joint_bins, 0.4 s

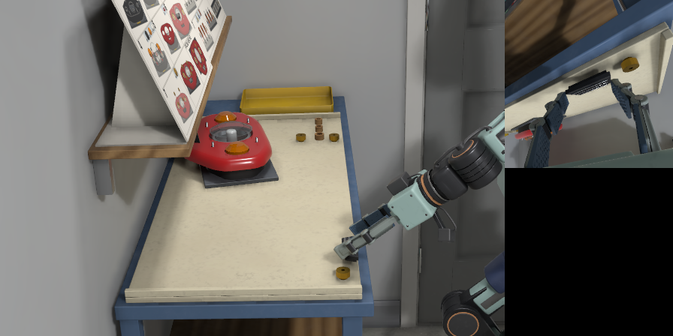R joints -105 46 -59 110 -20 33 97, 456 326 55, 72 -28 -64, 36 93 0, 78. Torso joints 230. Base. Camera 524 1719 809, 7 -91 -40, -100 -6 -5

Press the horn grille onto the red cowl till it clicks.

131 117 125 132 124 126 120 124 128 128 128 128
